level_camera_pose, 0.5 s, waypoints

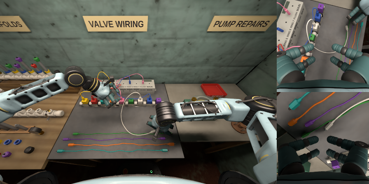R 116 522 194, 8 99 14, -88 0 48, 16, tips 19 -16 109, 19 16 109, -19 16 109, -19 -16 109. L -112 401 307, 57 81 15, 26 0 -97, 37, tips 19 27 111, 19 -27 111, -19 -27 111, -19 27 111. Base. Head 0 49. Camera 590, 0 75 66, 100 0 0
R529631299508599514412500548016t500500500i500500500m500500500r500500500 L472600327557581515526500403037t500500500i500500500m500500500r500500500 B500500500 E500500

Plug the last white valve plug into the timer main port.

R528635298505599515405500532017
